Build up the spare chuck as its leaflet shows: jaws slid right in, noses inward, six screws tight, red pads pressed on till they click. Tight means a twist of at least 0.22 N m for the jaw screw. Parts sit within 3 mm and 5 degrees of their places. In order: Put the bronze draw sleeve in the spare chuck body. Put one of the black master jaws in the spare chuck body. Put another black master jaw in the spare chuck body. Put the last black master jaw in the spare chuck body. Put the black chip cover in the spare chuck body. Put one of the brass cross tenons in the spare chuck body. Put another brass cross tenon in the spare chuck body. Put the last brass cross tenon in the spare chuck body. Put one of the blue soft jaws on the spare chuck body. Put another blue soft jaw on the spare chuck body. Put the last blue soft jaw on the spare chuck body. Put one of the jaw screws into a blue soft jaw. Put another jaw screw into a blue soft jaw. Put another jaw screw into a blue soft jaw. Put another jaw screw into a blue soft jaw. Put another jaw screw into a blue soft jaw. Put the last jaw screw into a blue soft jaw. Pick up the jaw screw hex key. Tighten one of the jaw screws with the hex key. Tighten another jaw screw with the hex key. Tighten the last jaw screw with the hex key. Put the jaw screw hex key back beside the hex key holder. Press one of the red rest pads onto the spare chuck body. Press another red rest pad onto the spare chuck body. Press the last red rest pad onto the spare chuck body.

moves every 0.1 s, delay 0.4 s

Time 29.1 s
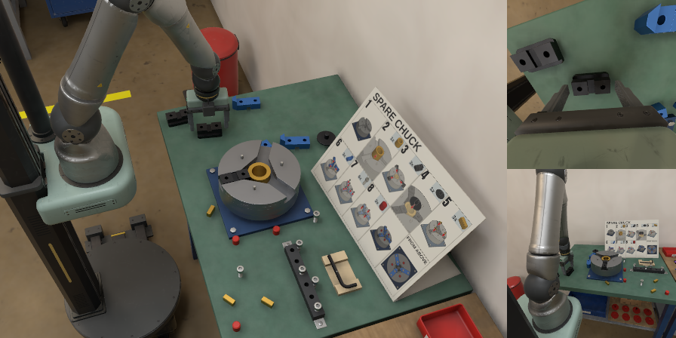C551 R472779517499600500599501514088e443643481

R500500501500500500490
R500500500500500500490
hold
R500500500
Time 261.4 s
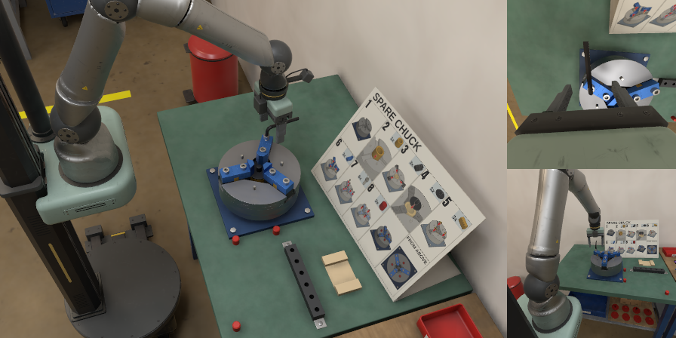C551 R517746484501600499546499411076e440641471

R484500457500499500500
R465499472
R454499492
R457500515
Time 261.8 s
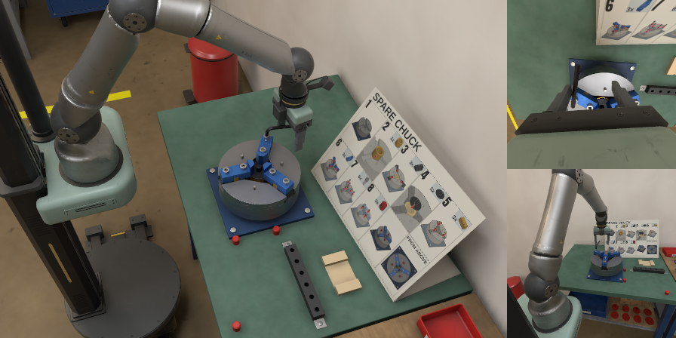C551 R528746475500600500546500411076e448645467

R470500536
R492500545
R515501544500499500500
R534501531
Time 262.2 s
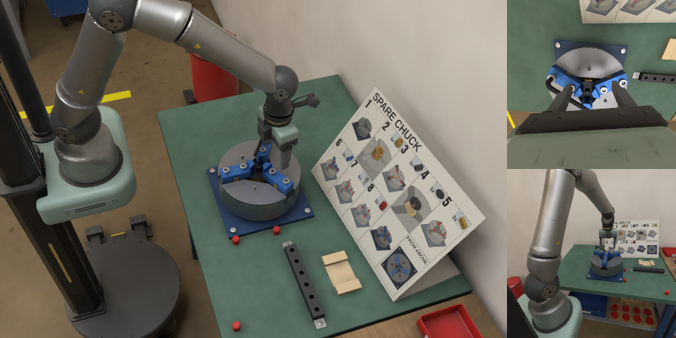C551 R512746464500600500546500411076e434639466

R546501511
R544500487
R532501466500499500500
R510500455
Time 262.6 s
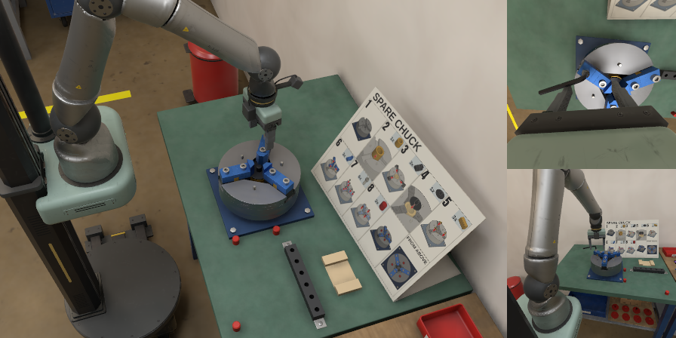C551 R513746482501600500547500412076e439640471

R488500455
R468500468
R455500488500499500500
R455500511
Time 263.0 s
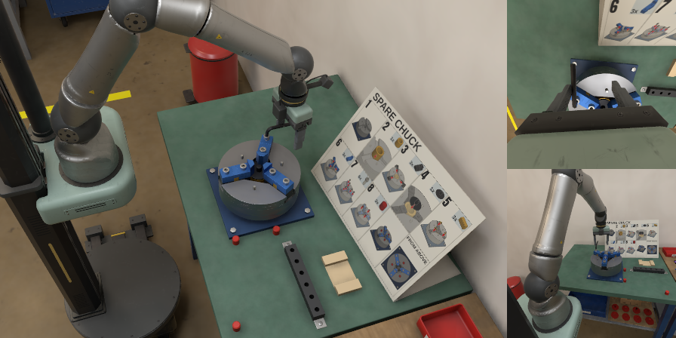C551 R528746474500600500548500412076e448646466

R466500533
R488500544
R511500546
R531501534500499501500
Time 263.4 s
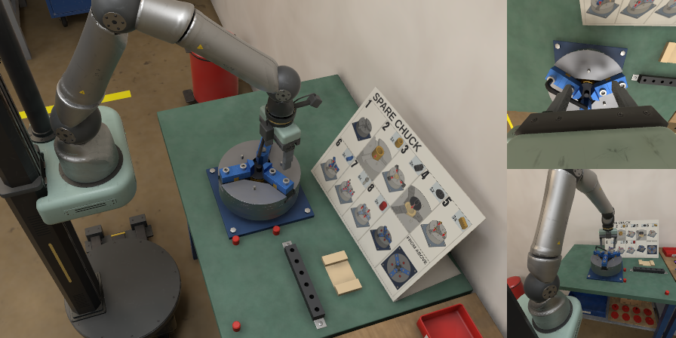C551 R514746464500600500549500413076e435639466

R545501514e537518497
R545501490
R535500469
R515500457
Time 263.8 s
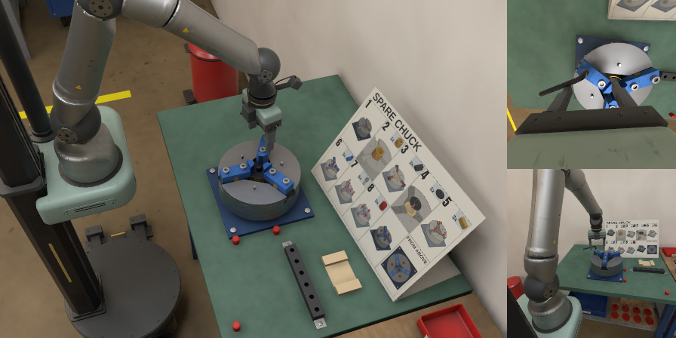C551 R512746482500600500549500413076e439640471

R491500454500499499500
R470500465
R456499484
R456500508
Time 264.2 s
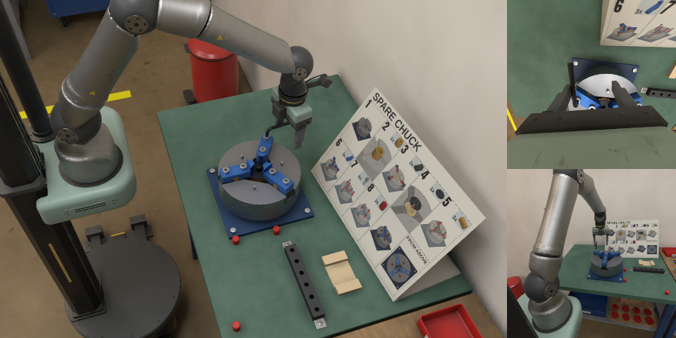C551 R529747475499600500550500413076e449646465

R464500530500499500500
R483500543
R507500547
R529501536
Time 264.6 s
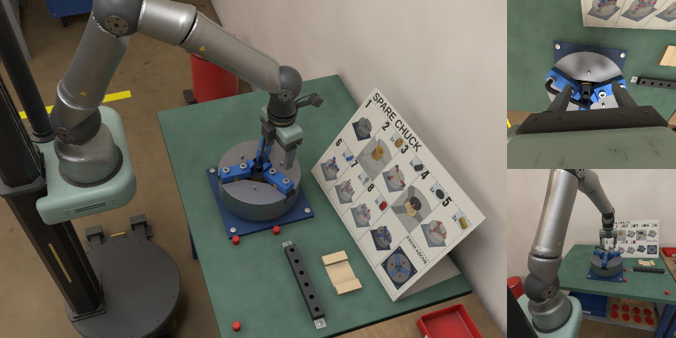C551 R515747464500600500550500414076e436639464

R544501518
R545501495500499500500
R537501472
R518500457
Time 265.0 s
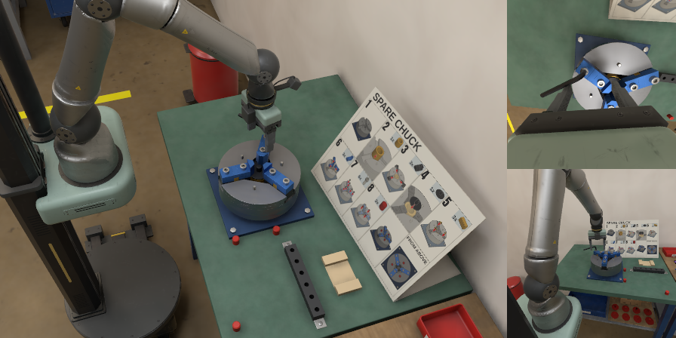C551 R510746479501600500551499414076e435639469

R495500452
R474500463500499500500
R458500481
R455500504
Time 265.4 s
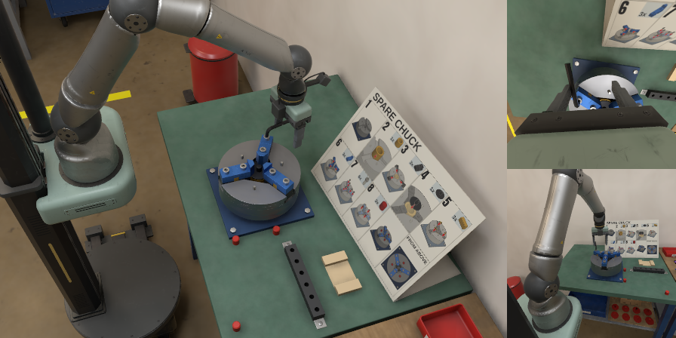C551 R529747476500600499552500414076e449646466

R461500527
R480500541500499500500
R503500547
R522500539
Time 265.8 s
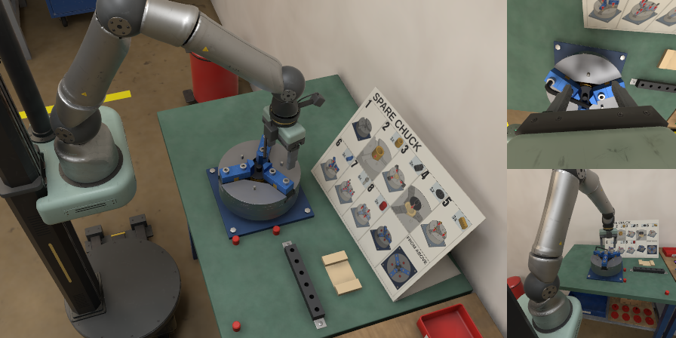C551 R518747463500600500553500415076e441642463

R534501523e530514500
R535501507
R529501495
R518500492
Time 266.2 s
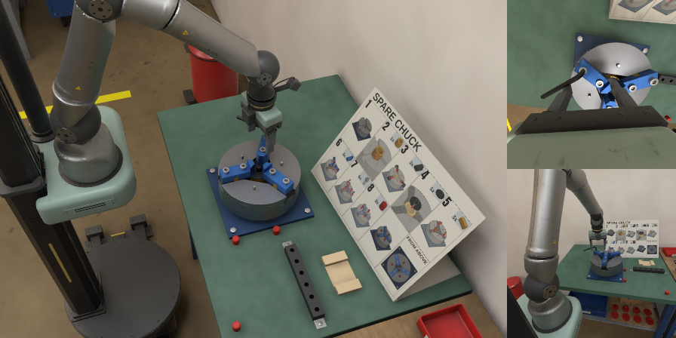C551 R510747479501600500553499415076e435639469

R510500491
R502500495
R493500500
R483500503500499500490
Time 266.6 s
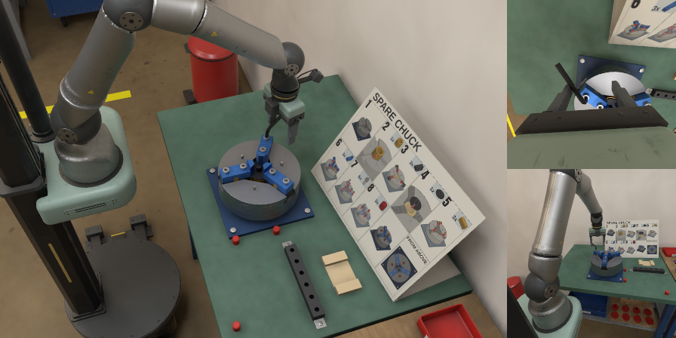C551 R524747483500600500553500415076e447645468

R474500505
R475500505500500500475
R484500504
R493501502
